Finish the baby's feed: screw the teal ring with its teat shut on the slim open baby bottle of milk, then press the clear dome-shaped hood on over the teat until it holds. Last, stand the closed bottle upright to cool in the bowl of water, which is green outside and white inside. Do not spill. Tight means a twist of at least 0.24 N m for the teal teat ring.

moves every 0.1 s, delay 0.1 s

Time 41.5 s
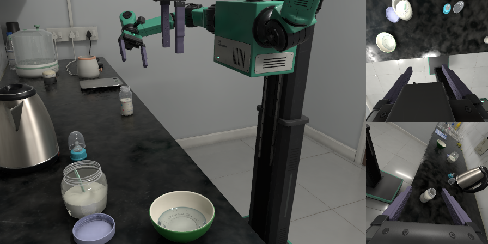C522 R451565556519557420418464456080e511525623 L491532443500600500463500593080e564479428

R499514502493513492500
R499513501493513492500e509504502
R498513501493513492500
R498512500492513492500
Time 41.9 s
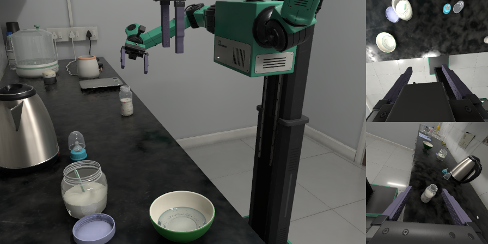C522 R450572557508546412407472477080e515526624 L491532443500600500463500593080e564479428

R499513500492513491500
R498514500493513492500
R497514499493513492500
R497513498493513492500
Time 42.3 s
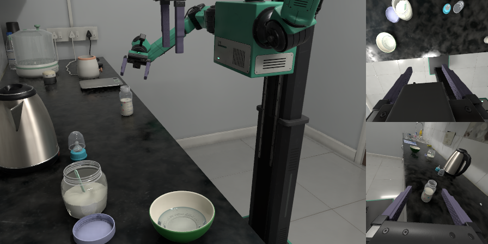C522 R449578557496535406402483498080e517527625 L491532443500600500463500593080e564479428

R497512497493513492500
R498512497493512493500
R499513496495510494500
R499514495497506496500e492498498
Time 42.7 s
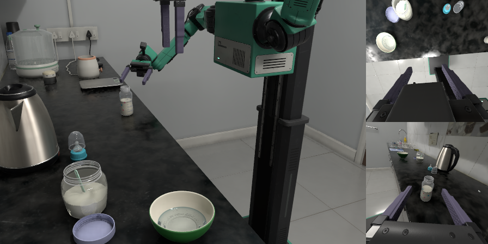C522 R447583556482526405402496517080e518527625 L491532443500600500463500593080e564479428

R499513494
R499512494
R500510493
R500508493
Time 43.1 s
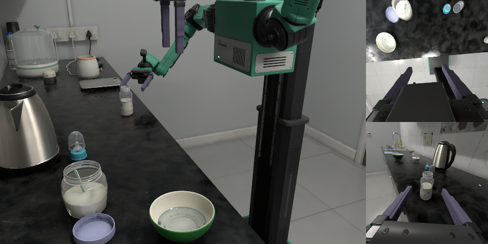C522 R446589554478524405403500522080e514527624 L491532443500600500463500593080e564479428

R501507493
R501506494
R500504495
R499503496
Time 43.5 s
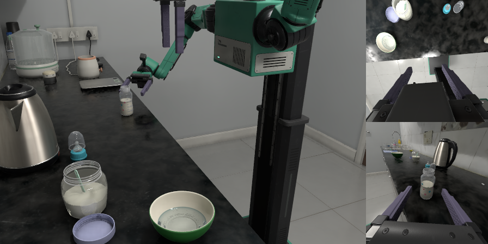C522 R446593551478524405403500523080e511528623 L491532443500600500463500593080e564479428

R499503496
R500502497
R501501498
R501500499
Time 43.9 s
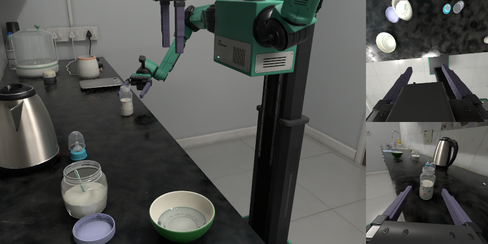C522 R445595550478524405403500523080e509528622 L491532443500600500463500593080e564479428

hold
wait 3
R501498499
R502498499
hold
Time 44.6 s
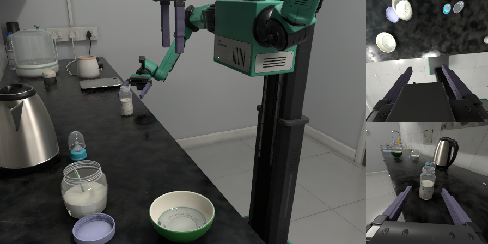C522 R445595549478524405403500523080e509528622 L491532443500600500463500593080e564479428

hold
R501499499
R500500497
R499500494500500500496
R499502490
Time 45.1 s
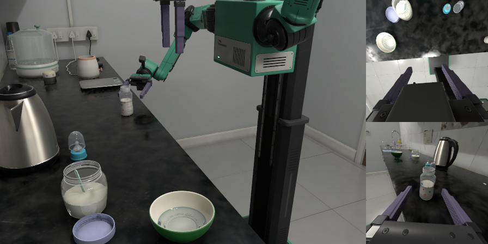C522 R445595549478524405403500523080e509528622 L491532443500600500463500593080e564479428

R498503486500501500495
R498504484
R498503484500500500497
R498503483
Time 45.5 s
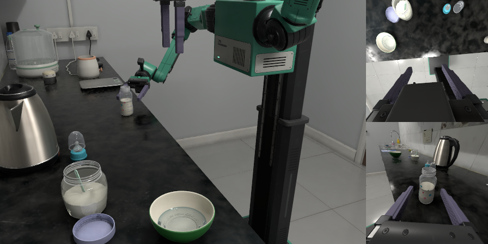C522 R444596544477524406403500523073e505529621 L491532443500600500463500593080e564479428

R498504483500500500497
R498504484
R498503485e494506496
R499502488
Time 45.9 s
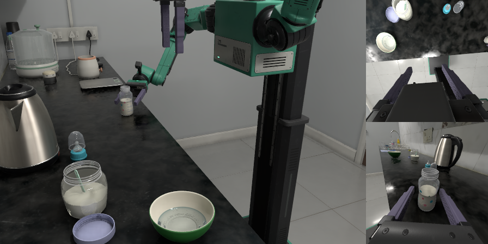C522 R443598536478524405403500523067e501530618 L491532443500600500463500593080e564479428

R499501492
R500499496
R501499499500501500503
hold
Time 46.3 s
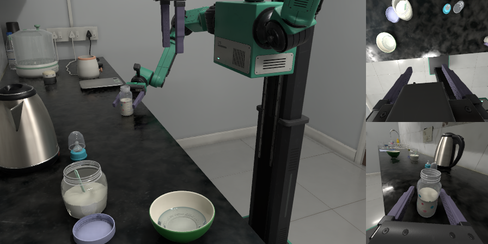C522 R442599533478524405403500523067e499532617 L491532443500600500463500593080e564480428

hold
hold
R500499500500500500503
R501499500500500500496
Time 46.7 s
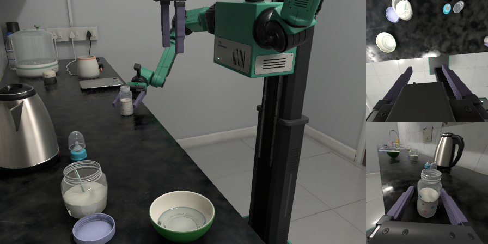C522 R442599533477524406403501524070e499532618 L491532443500600500463500593080e564480428

hold
hold
hold
R501500500500500500495
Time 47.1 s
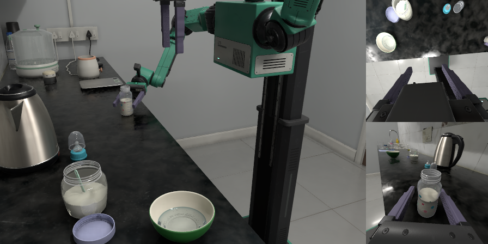C522 R442599533477524406403501524066e499532618 L491532443500600500463500593080e564480428

hold
R501499500500500501495
hold
R501499500500500500495
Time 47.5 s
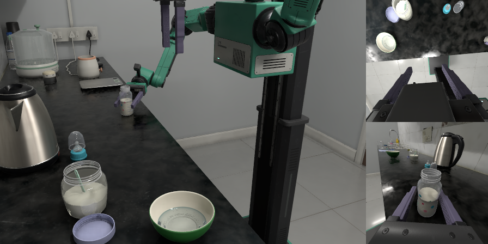C522 R442599533477524406403500524056e499532617 L491532443500600500463500593080e564480428

hold
R501499499500500500495
hold
R501499500500500500495
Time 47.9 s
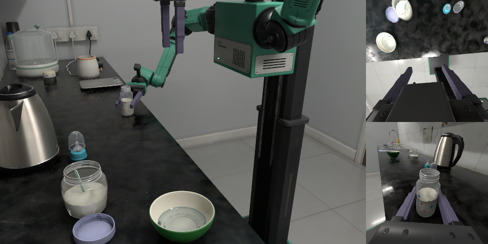C522 R442599533477524406403500524047e499532617 L491532443500600500463500593080e564480428

R501499500
hold
hold
R501497500
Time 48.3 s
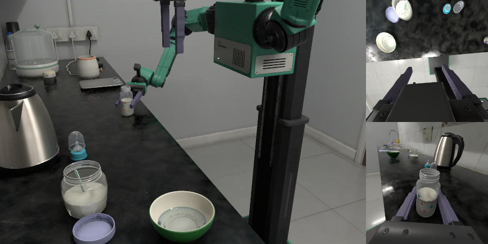C522 R442599533477524406403501524047e499532617 L491532443500600500463500593080e564480428

R501496499
R501493497
R503491495
R505491491500498500500
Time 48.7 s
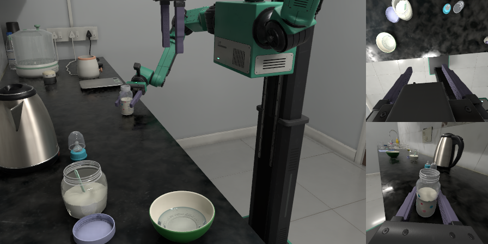C522 R442598532477524406403501524047e500531618 L491532443500600500463500593080e564480428

R506492487500497500500
R508493483500496500500
R509494482500495501500
R509494482500494501500
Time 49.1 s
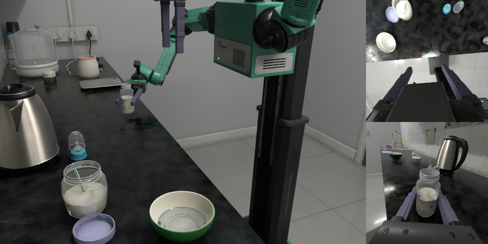C522 R444595527481524405402501520047e500531618 L491532443500600500463500593080e564480428

R510494482500494500500
R510495482500494500500
R509496482500494500500e494506495
R509498482500494500500
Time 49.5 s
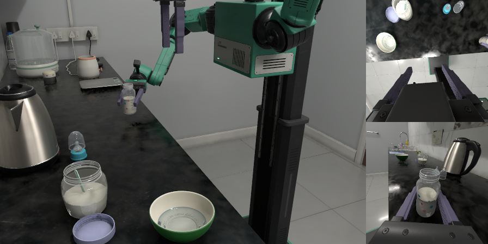C522 R448593519489524404401500511047e497532616 L491532443500600500463500593080e564480428

R510499482500494500500
R510499481500494500500
R510501482500495500500
R509501482500495500500
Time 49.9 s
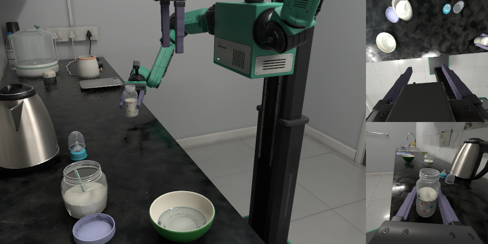C522 R451593511498524403400500502047e493534613 L491532443500600500463500593080e564480428

R509500482500494500500
R510501483500494500500
R509503483500495500500
R508505485500496501500
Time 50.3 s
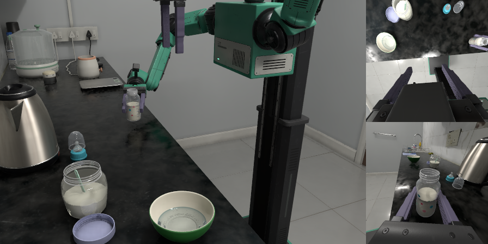C522 R455593503506524403400501494047e489536609 L491532443500600500463500593080e564480428

R507505486500497501500
R505505490500498500500
R504505493
R504505496
